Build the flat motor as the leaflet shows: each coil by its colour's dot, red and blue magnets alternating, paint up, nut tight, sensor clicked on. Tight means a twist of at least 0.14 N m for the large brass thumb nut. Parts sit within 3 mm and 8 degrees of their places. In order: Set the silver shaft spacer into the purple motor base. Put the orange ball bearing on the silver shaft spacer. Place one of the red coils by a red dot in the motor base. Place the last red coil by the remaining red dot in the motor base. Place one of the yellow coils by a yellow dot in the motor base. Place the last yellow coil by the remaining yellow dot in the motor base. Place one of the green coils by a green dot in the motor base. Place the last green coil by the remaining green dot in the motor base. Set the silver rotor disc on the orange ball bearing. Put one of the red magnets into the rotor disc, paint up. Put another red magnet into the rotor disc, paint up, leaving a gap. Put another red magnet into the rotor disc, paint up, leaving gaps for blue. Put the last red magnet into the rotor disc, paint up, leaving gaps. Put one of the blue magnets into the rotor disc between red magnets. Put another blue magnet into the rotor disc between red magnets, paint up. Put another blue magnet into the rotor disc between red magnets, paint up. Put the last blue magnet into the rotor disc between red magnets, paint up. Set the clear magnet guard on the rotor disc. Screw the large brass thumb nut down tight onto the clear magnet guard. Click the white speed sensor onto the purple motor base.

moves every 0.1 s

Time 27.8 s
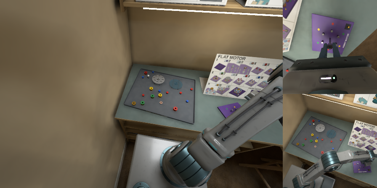C553 R663649333500600500548500412017e598543298

R500506500
R499505500
R499504500
hold
hold
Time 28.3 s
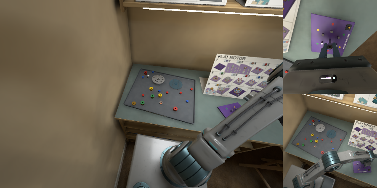C553 R663651333501600500548500412017e598544298

hold
R499507500
R500514500
R500522500
R500525499
R500524499
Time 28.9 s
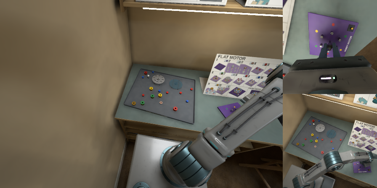C553 R663659333500600500548500412016e601547300

R500520499
R500513500
R500507500
hold
R500501500
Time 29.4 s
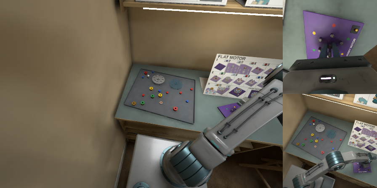C553 R663666333500600500548500412016e603550301

hold
hold
R500500500500500500515
R500500500500500500514
hold
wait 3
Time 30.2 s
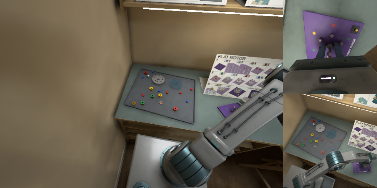C553 R663666333500600500548500412030e603550301

R500490500
R500479500
R499465500
R498459500500500500508
R498462500500498500500
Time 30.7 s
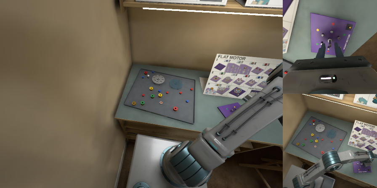C553 R663651333501600500548500412038e599544299

R495472501500496500500
R480482505500492501500
R461489509500489501500
R446494511500487500500
R439497512500486500500
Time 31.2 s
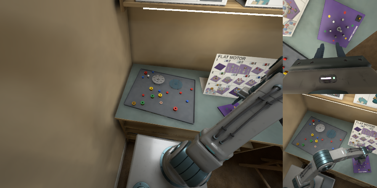C553 R646644336500600501563500422038e588535295

R435499512500483500500
R434500512499480500500
R434500511499478500500
R435500511500477500500
R435499511500477501500
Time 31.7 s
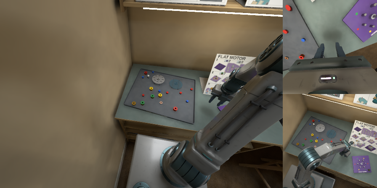C553 R615644341501600500585499447038e572526292

R434499511500477501500
R435499512500477501500
R437500512500478500500
R438500514500479500500
R436500515500481500500
